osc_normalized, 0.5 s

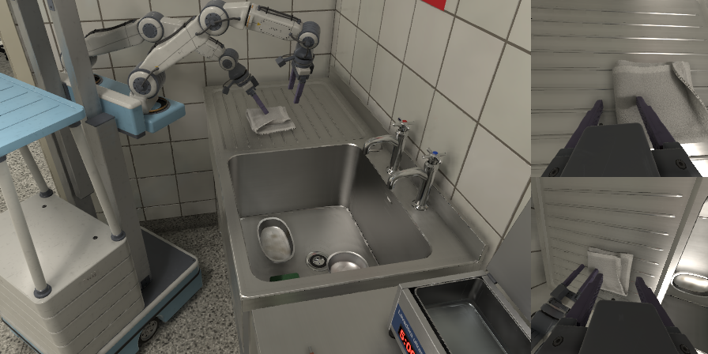R 588 -590 1057, 18 29 -94, -62 -71 -34, 60. L 653 -415 920, 33 -42 -85, -66 -74 11, 62. Camera -614 -1267 1690, 67 45 -59, 56 -83 1

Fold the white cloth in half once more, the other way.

[0.010, 0.020, -0.005, -0.021, -0.006, 0.098, -0.51, 0.003, 0.003, 0.002, 0.000, 0.000, 0.000, -0.54]
